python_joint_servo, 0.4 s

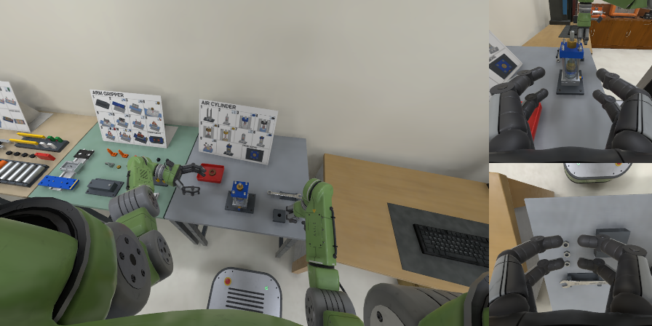R joints -2 -23 37 90 132 131 45, 396 -187 56, -1 0 -100, 1 100 0, 18, tips 18 -17 131, 18 17 131, -18 17 131, -18 -17 131. L joints 39 17 44 9 134 -165 41, 461 258 160, 0 -97 -26, -100 0 0, 72, tips 18 44 147, 18 -44 147, -18 -43 147, -18 44 146. Torso joints 813. Base. Camera 105 12 830, 58 8 -81, 14 -99 0
right.servo_j([-0.032, -0.395, 0.638, 1.568, 2.309, 2.289, 0.779])
right.gripper.move(0.018)
right.move_thumb(0.018, -0.017, 0.131)
right.move_index(0.018, 0.017, 0.131)
right.move_middle(-0.018, 0.017, 0.131)
right.move_ring(-0.018, -0.017, 0.131)
left.servo_j([0.674, 0.292, 0.766, 0.151, 2.336, -2.872, 0.712])
left.gripper.move(0.072)
left.move_thumb(0.018, 0.044, 0.147)
left.move_index(0.018, -0.044, 0.147)
left.move_middle(-0.018, -0.043, 0.147)
left.move_ring(-0.018, 0.044, 0.146)
torso.move(0.813)
base.move(0.000, 0.000, 0.000)

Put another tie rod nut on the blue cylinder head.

right.servo_j([0.005, -0.350, 0.525, 1.532, 2.424, 2.106, 0.849])
right.move_thumb(0.018, -0.016, 0.131)
left.servo_j([0.674, 0.293, 0.766, 0.150, 2.337, -2.873, 0.712])
left.move_middle(-0.018, -0.044, 0.147)
left.move_ring(-0.018, 0.044, 0.147)
